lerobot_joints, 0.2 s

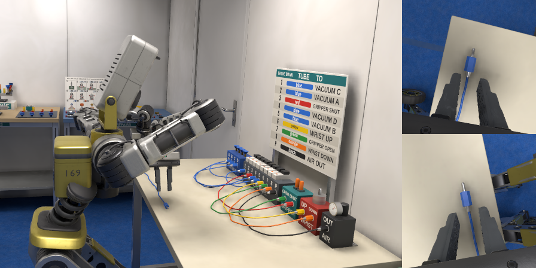R joints 121 4 -98 121 -58 91 19, 231 -37 62, 0 -37 -93, -100 0 0, 27. L joints 87 106 -72 137 -97 111 -62, 235 452 61, -1 36 -93, 100 0 -1, 23. Torso joints 239. Base. Camera -87 -1348 521, 31 93 -19, 95 -31 6
{"right_j1.pos": 120.9, "right_j2.pos": 4.4, "right_j3.pos": -98.0, "right_j4.pos": 121.0, "right_j5.pos": -58.0, "right_j6.pos": 90.9, "right_j7.pos": 18.6, "right_grip.pos": 24, "left_j1.pos": 87.2, "left_j2.pos": 105.6, "left_j3.pos": -71.6, "left_j4.pos": 137.4, "left_j5.pos": -96.6, "left_j6.pos": 111.1, "left_j7.pos": -62.1, "left_grip.pos": 21, "t1.pos": 239.1, "forward.pos": 0.0, "left.pos": 0.0, "turn_left.pos": 0.0}

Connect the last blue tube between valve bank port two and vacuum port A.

{"right_j1.pos": 119.5, "right_j2.pos": 6.4, "right_j3.pos": -100.6, "right_j4.pos": 123.8, "right_j5.pos": -60.5, "right_j6.pos": 89.5, "right_j7.pos": 18.8, "right_grip.pos": 21, "left_j1.pos": 81.6, "left_j2.pos": 108.9, "left_j3.pos": -71.6, "left_j4.pos": 136.2, "left_j5.pos": -99.8, "left_j6.pos": 105.1, "left_j7.pos": -65.3, "left_grip.pos": 21, "t1.pos": 238.9, "forward.pos": -0.1, "left.pos": 0.0, "turn_left.pos": 0.0}
